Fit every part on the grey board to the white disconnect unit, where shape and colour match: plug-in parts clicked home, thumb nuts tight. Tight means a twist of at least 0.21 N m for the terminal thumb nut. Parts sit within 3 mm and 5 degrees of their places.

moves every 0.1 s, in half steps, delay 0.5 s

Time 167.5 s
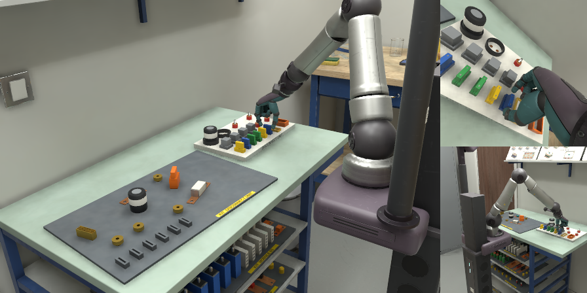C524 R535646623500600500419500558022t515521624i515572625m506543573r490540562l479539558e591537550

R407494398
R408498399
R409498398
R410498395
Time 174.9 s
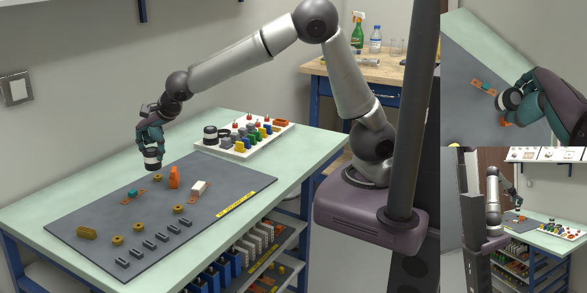C524 R449626527500600500419500558027t515518624i515575625m506545563r490543556l478542551e551536496

R562496621
R561496622
R564498623
R564496623
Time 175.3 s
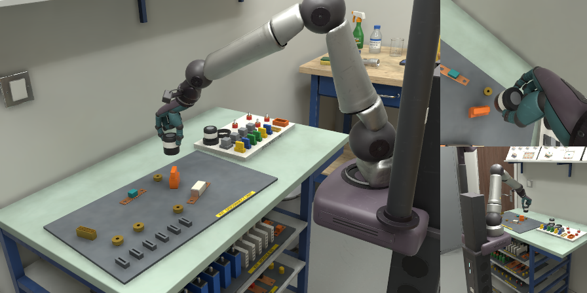C524 R460625549500600500419500558027t515518624i515575625m506545562r490543556l478542551e557533505

R564496623
R562496621
R562498621
R561498622
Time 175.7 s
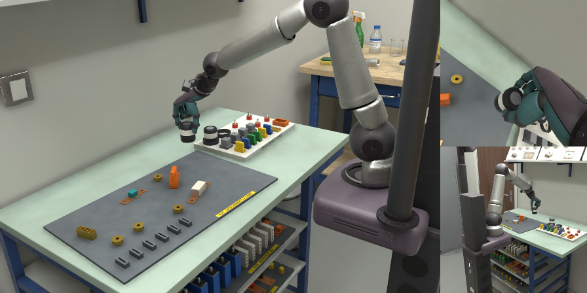C524 R470625570500600500419500558027t515518624i515575625m506545562r490543556l478542551e561532516

R562504621
R560512618
R552528601
R542544581
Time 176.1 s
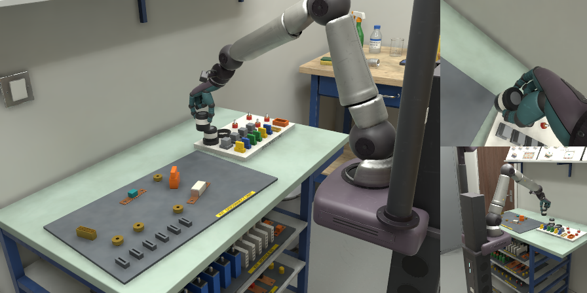C524 R481625592500600500419500558027t515518624i515575625m506545562r490543556l478542551e565532526

R526554548
R514554522
R505536504
hold
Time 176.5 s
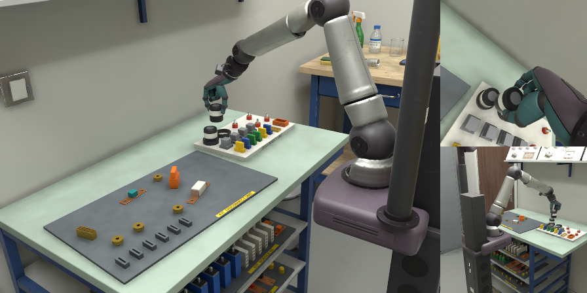C524 R491627614500600500419500558027t515518624i515575625m506545562r490543556l478542551e568535539

hold
hold
hold
hold
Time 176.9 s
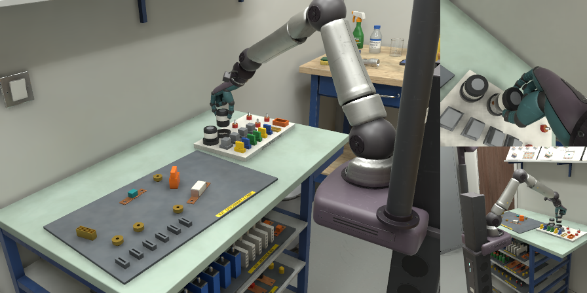C524 R496636622500600499419500558027t515518624i515575625m506545562r490543556l478542551e568540549

R500498497
hold
R500498497
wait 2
R502510499
R502520499
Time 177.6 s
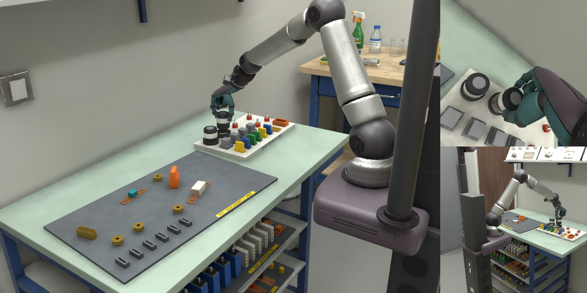C524 R496638622500600500419500558027t515518624i515575625m506545562r490543556l478542551e568541550

R501524502
R501516504
R501508504
R501506504
R501506502
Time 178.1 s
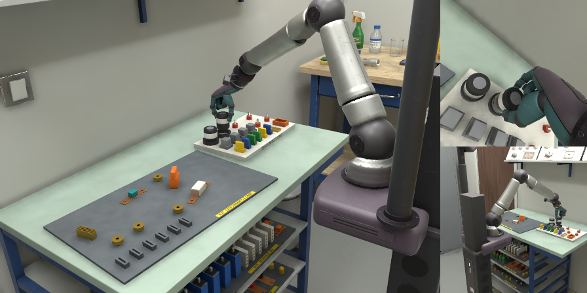C524 R495638622500600500419500558027t515518624i515575625m506545562r490543556l478542551e568541550

R502506499
R502502496
hold
hold
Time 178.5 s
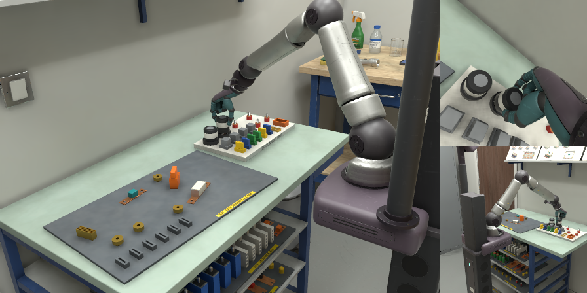C524 R495642623500600500419500558027t515518624i515575625m506545562r490543556l478542551e567543552

hold
R502504499t501525494i503475494m500500501r500499501
R502510499t503535489i505465489
R503514498t503536488i505465488
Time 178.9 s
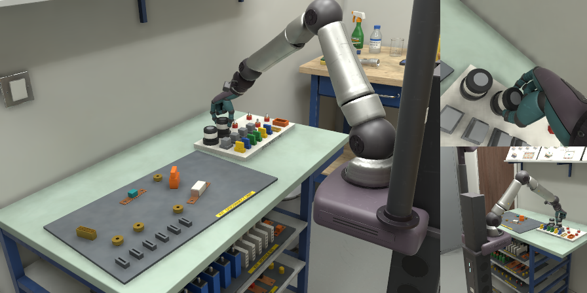C524 R495643623500600500419500558027t515518624i515575625m506545562r490543556l478542551e567543553

R505514496t503538488i504464487r500501499
R506514495m500500499
R506518495
R507522492t507536488
R507526492t511536488i497463486
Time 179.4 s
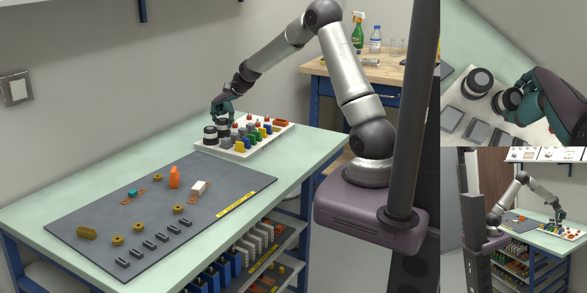C524 R495644623500600500419500558026t515518624i516574625m506545563r490543557l478542551e567544553

R507528492
Rt509535488i499463486
R512524499
hold
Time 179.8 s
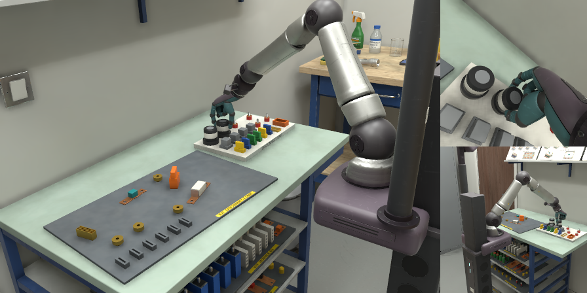C524 R496645623499600501419499558024t510520624i524574626m506545563r490543556l478542551e567544554

hold
R506516501t508527493i500471491
R502508503t503509499i500490499
R502506503t500499500i500501500
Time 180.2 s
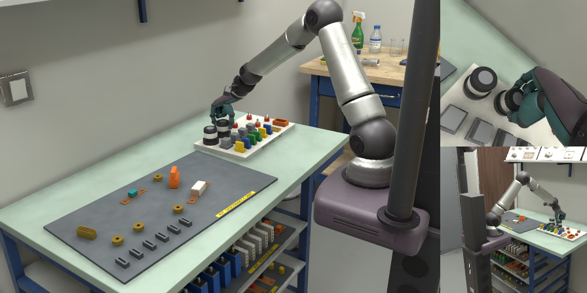C524 R495646622499600501418498557025t505520623i516575625m506545562r490543556l478542551e568544554

Rt500498500i501504500
Rt500497500i500505500
Rt505491500i499508500m500499505r500498503l501498502
Rt507493501i498505500m500498507r500499503l500499503
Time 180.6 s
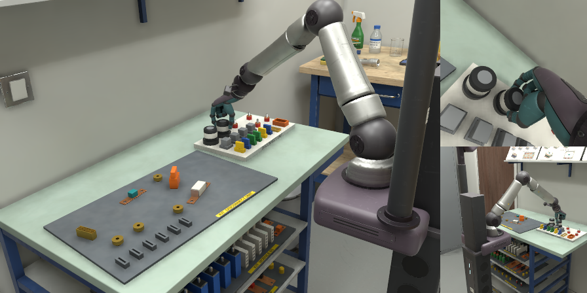C524 R495646622499600501418499558025t506520623i517575625m506545562r490543556l478542551e568544554

Rt506496501i497501500m500498507r500498506l500498505
R502496499t504500501m500500506r500499504l500499504
R502478499m500500505l500500502
R500458497r500500502l501500502e493484475
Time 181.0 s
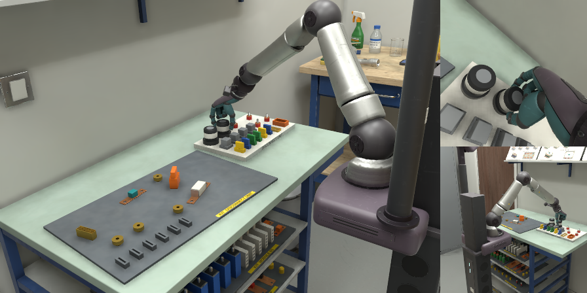C524 R495647623500600500419500558031t506516623i518579626m506545563r490543556l478542551e567545554

R491438482t501501500e494476459
R480432460500498500500t501498500i500502500r500500502l500500502
R462444431r500500502l500500502
R448462406500496500500i500502500
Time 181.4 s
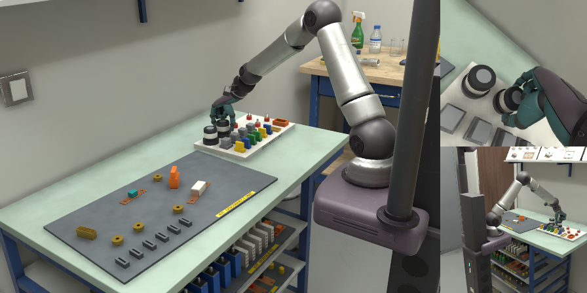C524 R495647623500600500419500558037t514511624i515582626m506543572r490541562l478540557e567544554

R439482388r500499501
R437492382500496500500r500499501
R436496380500496500500
R436498380500496500500
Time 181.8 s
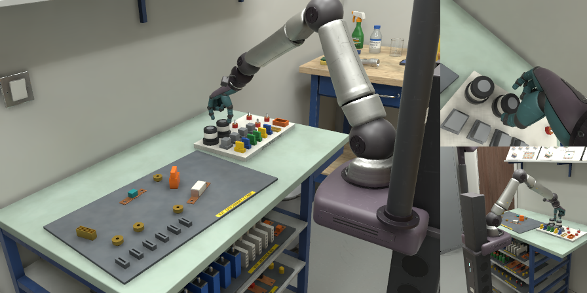C524 R493637619500600500418500558038t515510624i515583626m506543574r490541564l478540559e566541548

R434498381500496500500
R434500381500496500500
R436498383500496500500
R437500382500496500500
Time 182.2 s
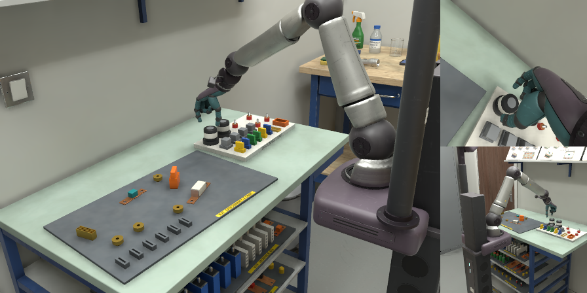C524 R482633599500600500417500556040t515509624i515584626m506543574r490540566l478539560e563536536

R437498382500496500500
R437500382500494500500
R436498383
R436500383500496500500
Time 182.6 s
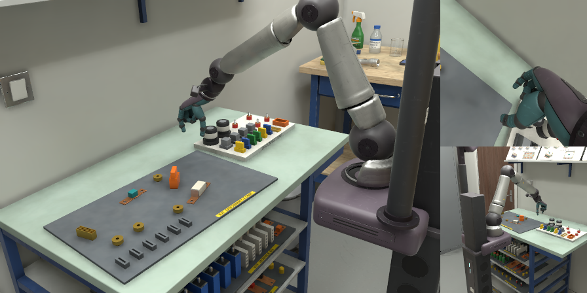C524 R470633578500600500416500554040t515509624i515584626m506543574r490540566l479539560e558535525

R436498383500496500500
R437498382500496500500
R437498382500496500500
R437498382500496500500
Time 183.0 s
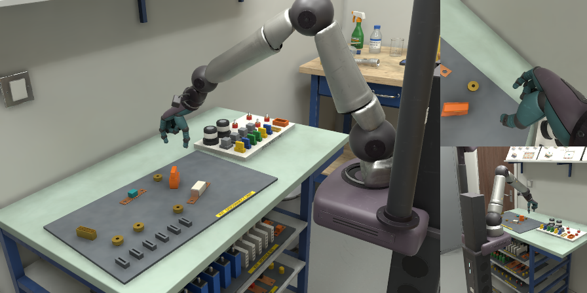C524 R458633557500600500414500551040t515509624i515584626m506543574r490540566l479539560e552535513

R436498383500496500500
R437498382498496501500
R437498382498496501500
R437498382500494503500
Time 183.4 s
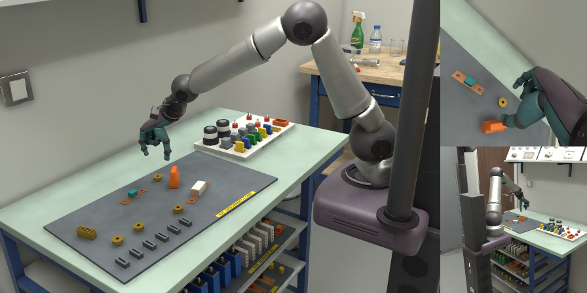C524 R446633536500600500413500549040t515509624i515584626m506543574r490540566l479539560e546538502

R437498382e462550444
R438500383500496500500e460556445
R438508383500496500500
R439518388500496500500
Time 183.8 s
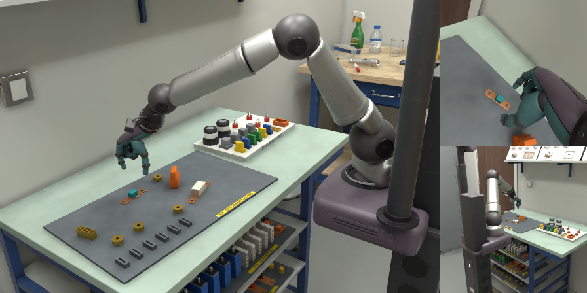C524 R434633515501600500412501547040t515509624i515584626m506543574r490540566l479539560e540544492

R447534402500496500500
R458548422498496501500
R473556448
R487552470
